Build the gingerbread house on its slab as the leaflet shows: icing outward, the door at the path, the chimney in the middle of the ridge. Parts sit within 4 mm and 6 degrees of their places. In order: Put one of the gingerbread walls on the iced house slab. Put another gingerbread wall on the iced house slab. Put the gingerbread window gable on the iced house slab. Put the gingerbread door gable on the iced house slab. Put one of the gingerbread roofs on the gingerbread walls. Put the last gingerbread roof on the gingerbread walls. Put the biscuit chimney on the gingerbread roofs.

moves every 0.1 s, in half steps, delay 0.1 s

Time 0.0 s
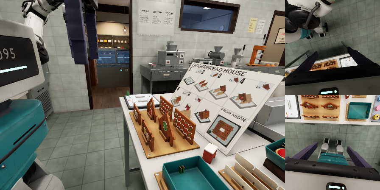C520 R466512332499600502516502401128e478470262 L431515395500600501485499599128e366468429

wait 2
L501500503498496499500
L503500503494492498500
L506502506493490495500
L509502510491484495500
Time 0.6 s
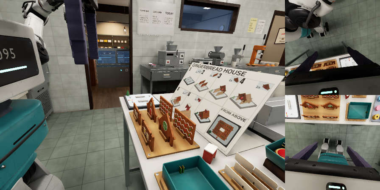C520 R466512332499600502516502401128e478470262 L431516395501600499482501598128e366469430

L510504512487480495500
L514504514483476494500
L518506515481474493500
L520510516479472494500
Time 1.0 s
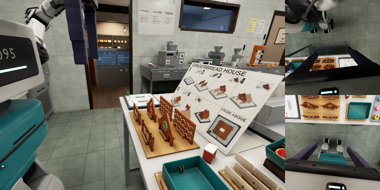C520 R466512332499600502516502401128e478470262 L434516398506599490468512594128e365476434

L522512514476470496500e503554527
L527514514475468499500e511558529
L532518511474468501500e518558528
L538522507473468503500e524560528
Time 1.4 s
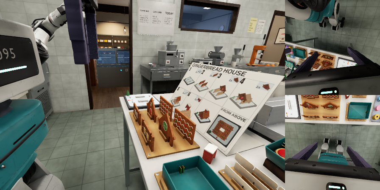C520 R466512332500600502516502401128e478470262 L439519401513596473448529580128e365488440

L542524502472470507500e533558527
L546526497473472511500e544558526
L548526490476474515500e553556525
L553528483479476516500e560548522
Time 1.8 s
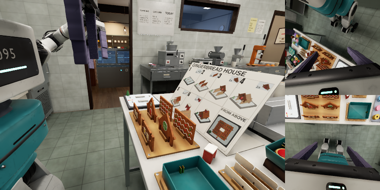C520 R466512332500600502516502401128e478470262 L448524402516589456430541558128e372501446

L556528475481476519500e566540517
L556528469486478522500e573534511
Re500496500 L555528465489480524500e578522507
Re498498499 L554528462496482524500e576508502
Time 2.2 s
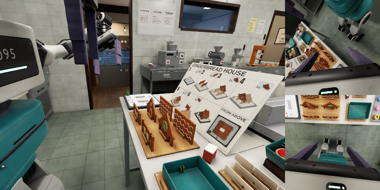C520 R466512332500600502516502401128e478470262 L460530397511584446415536538128e388510449

Re497500501 L554526462502482524500e578496496
L550526461506482524500e577486492
Re501496498 L545526463513480524500e572476488
L543524469518480521500e567466484
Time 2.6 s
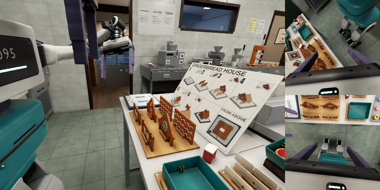C520 R466511332500600502516502401128e478469262 L472536388502585447405518525128e406510449

L541522474519480518500e562462480
L536520481522478514500e555456477
L533518491526478511500e547454476
L530514498526478509500e541452474
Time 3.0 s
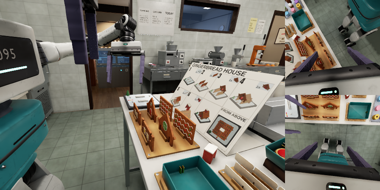C520 R466512332500600502516502401128e477469261 L481542382496592461401500511128e420502444

L530512504528476506500e533452474
L528508510527478503500e527454473
L523504513525480502500e520454475
L522500516522480499500e514460478
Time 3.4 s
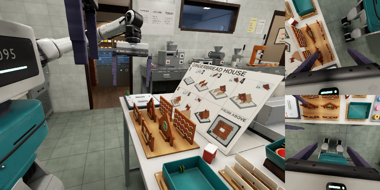C520 R466512332500600502516502401128e477470261 L487544383495598480400494493128e428491438

L519498518520482499500e511466481
L515498518518486498500e509472482
L512498515513488498500e505478487
L507498509509492499500e501482490
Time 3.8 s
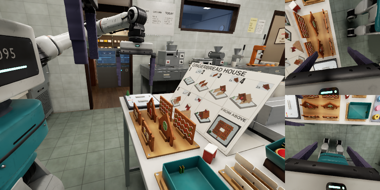C520 R466512332500600502516502401128e478470261 L491544387498600495402496478128e431483434

L504498506507496498500
L503498503503498499500
hold
hold
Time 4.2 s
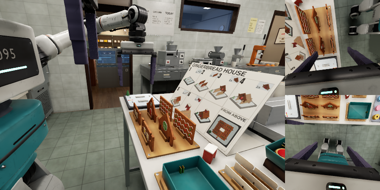C520 R466512332500600502516502401128e478470261 L493543389498600500403498474128e432480432

L500510500500500500460
L500518500500500500460
L500520500500500500460
L500518500
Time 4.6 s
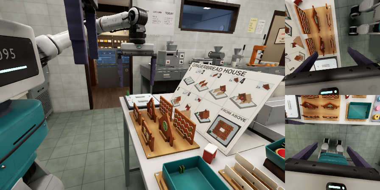C520 R466512332500600502516502401128e478470261 L493545389498600499404498474128e432481432

L502518501500500500460
L502518501500500500460
L499518502500500500462
L499518502
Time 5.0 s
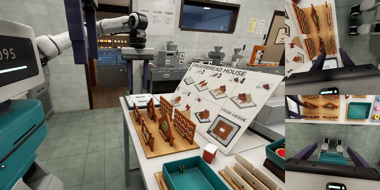C520 R466512332500600502516502401128e478470261 L493550389498600500403498474048e432483433

L499518502
L498522499
L498532499
L500540500
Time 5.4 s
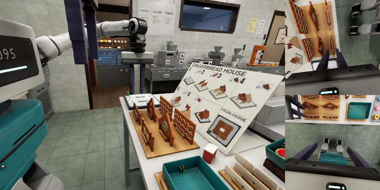C520 R466512332500600502516502401128e478470261 L493554389498600500404498474030e432485434

L502544501
L502546501e506510500
L502546501
L502542501
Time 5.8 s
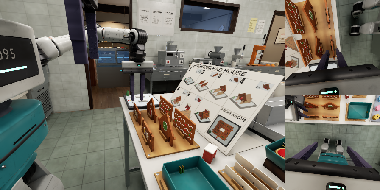C520 R466512332500600502516502401128e478470261 L493564389498600500404498474030e434488434

L502526501
hold
L500500500
hold
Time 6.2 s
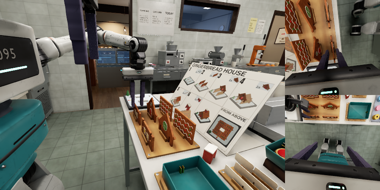C520 R466512332500600502516502401128e478469261 L493570389498600500404498474030e435490434

L500502500
L500512500
L500524500
L498528499
L497530497
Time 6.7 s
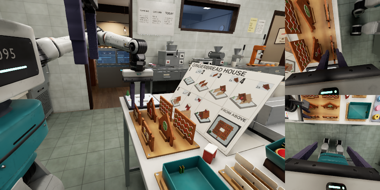C520 R466512332500600502516502401128e478470261 L493572390499600500404498474030e435491435

L496530499
L496526499
L498516499
L500504500501500498500
